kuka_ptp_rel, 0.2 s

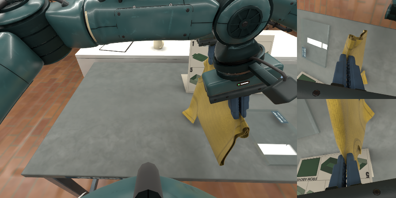R joints 107 31 -94 72 -89 105 -137, 559 -235 262, 5 -22 -97, 7 97 -22, 4. L joints 106 -5 -84 92 105 -69 95, 311 -205 261, -4 -42 -91, 6 90 -43, 3. Torso joints 379. Base. Head 0 43. Camera 112 0 491, 73 0 -69, 0 -100 0

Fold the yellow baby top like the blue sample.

R: PTP_REL {A1 5.14, A2 1.79, A3 -4.59, A4 0.37, A5 2.71, A6 0.11, A7 -1.52}
R: GRIP(1.7)
L: PTP_REL {A1 1.17, A2 -2.83, A3 2.33, A4 -3.72, A5 0.93, A6 -0.01, A7 -1.08}
L: GRIP(1.2)
SET_torso({t1 -1.0})
